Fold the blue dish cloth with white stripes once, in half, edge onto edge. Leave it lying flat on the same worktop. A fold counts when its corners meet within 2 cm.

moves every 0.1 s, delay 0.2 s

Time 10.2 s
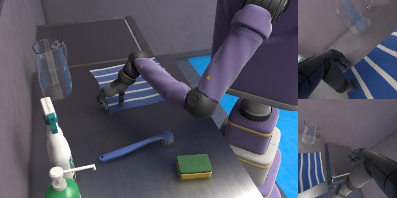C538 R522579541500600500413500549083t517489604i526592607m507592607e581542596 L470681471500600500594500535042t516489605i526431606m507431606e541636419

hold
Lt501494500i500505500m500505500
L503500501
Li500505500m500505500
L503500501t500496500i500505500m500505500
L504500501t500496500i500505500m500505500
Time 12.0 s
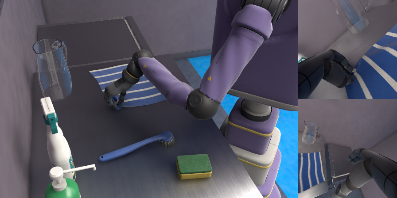C538 R522579541500600500413500549083t517489604i526592607m507592607e581542596 L473680472499600500594500535004t517472606i526453607m507453607e542637419

L504500501i500505500m500505500
Lt500496500
Lt500495500
Lt500494500i500503499m500503499
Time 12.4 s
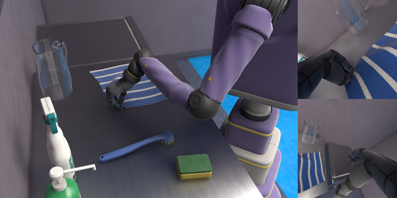C538 R522579541500600500413500549083t517489604i526592607m507592607e581542596 L474680473499600500594500535000t516469606i526457607m507457607e543637419

Lt501492498i500506497m500504498
Lt502479491i500515491m500510495
Lt504468482i500522485m500514492
Lt505465479i500524483m500515491
L507496502t505466480m500514492e498498499
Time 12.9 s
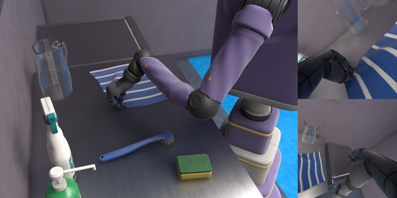C538 R522579541500600500413500549083t517489604i526592607m507592607e581542596 L474680473499600500594500535000t517467606i526459607m507458607e543637419

L513489505e499498498
L519479507500499500500t505470482e501499499
L525471508i500520485
L528469510500498500500
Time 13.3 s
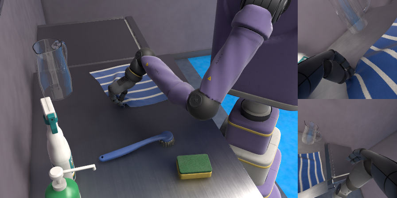C538 R522579541500600500413500549083t517489604i526592607m507592607e581542596 L478676475500600500593500535000t517463604i526462606m507462606e543636418

L528469511
L526472511499499500500
L522477509499498500500t500503501i500494501m500494501
L514485505
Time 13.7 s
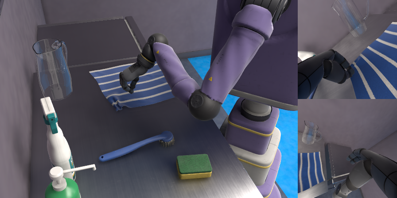C538 R522579541500600500413500549083t517489604i526592607m507592607e581542596 L489664478499600500593500537000t517463604i526462606m507462606e543637420

L506494502t500498500i500498499m500497500
Lt503475487i500516489m500509495
Lt505468481i500521485m500512493
Lt505471482i500520486
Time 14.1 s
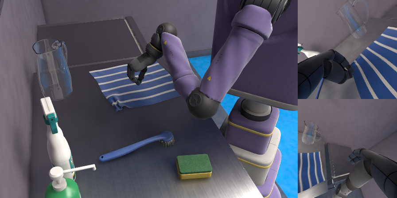C538 R522579541500600500413500549083t517489604i526592607m507592607e581542596 L493660480500600500592500539000t517463605i526457606m507457606e543638421

hold
L502499501
Lt504474484
Lt504475485i500518488m500509495
Lt504476485i500517488
Lt504477486i500517488
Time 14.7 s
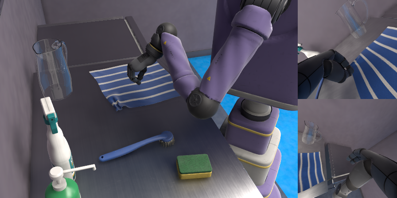C538 R522579541500600500413500549083t517489604i526592607m507592607e581542596 L493660480500600500592500539000t517460604i526459605m507459605e543638422

Lt504476486
hold
hold
Li500517489
hold
hold
hold
Lt504477486m500508495
hold
Lt504476486
Li500517488m500509495
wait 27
L493499497i500517489m500508495
L483500493t502488493i500507494m500500498
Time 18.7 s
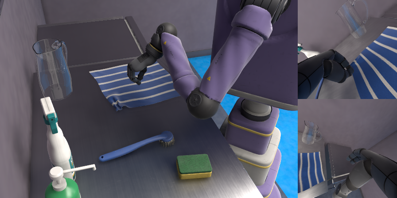C538 R522579541500600500413500549083t517489604i526592607m507592607e581542596 L493660480500600500592500539000t517460604i526459605m507459605e543638422

L473504489t500511501i500488500m500488501
L467508486t500525502i500475501m500478502e491491494
L466514486t500528503m500476502
L469518488i500483501
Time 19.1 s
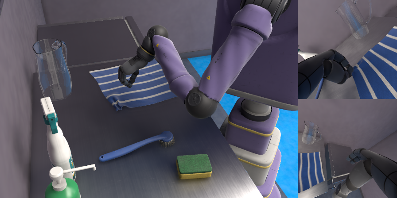C538 R522579541500600500413500549083t517489604i526592607m507592607e581542596 L482663476500600500592500539003t517467604i526448606m507448606e540635419

L477517491i500492500m500492500
L486514495
L495508498
hold
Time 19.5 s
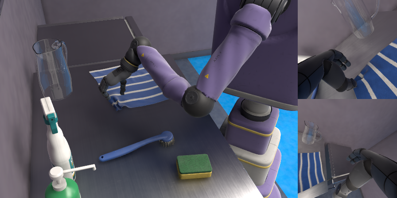C538 R522579541500600500413500549083t517489604i526592607m507592607e581542596 L471670472500600500592500539041t517488606i526432607m507432607e539635420

hold
L501498500
L503500501t500493500i500505500m500505500
L511506504500497500500
L519514507500495500500i500505500m500505500
